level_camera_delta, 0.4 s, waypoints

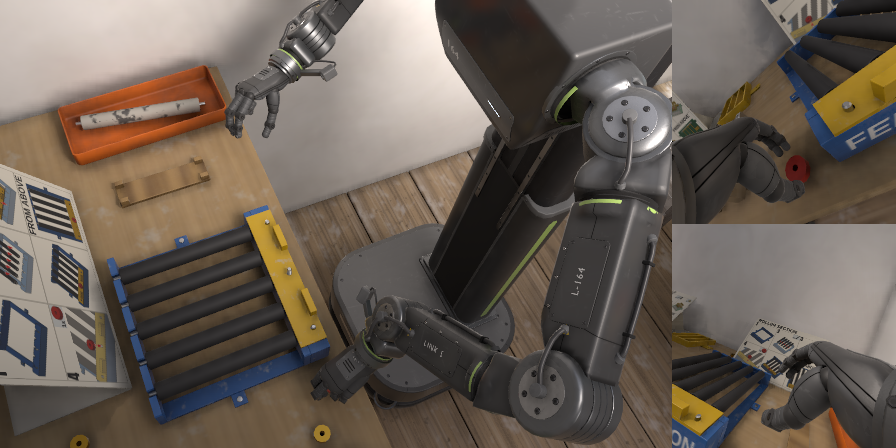R -87 924 687, -19 75 -64, -77 -51 -37, 50, tips 12 8 105, 20 70 106, 5 71 105, -9 33 56, -18 33 50. L 72 1071 284, 0 100 0, 83 0 56, 41, tips 13 -13 105, 20 -67 105, 5 -67 105, -8 -34 55, -18 -33 50. Base. Camera 1905, 6 88 48, 100 -7 0

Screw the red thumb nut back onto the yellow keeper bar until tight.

R500500500500500500501t500500500i500500500r500500500l500501500 L500519500500500500503t500502500i501499500m500499501r500500500l500501500 B500500500
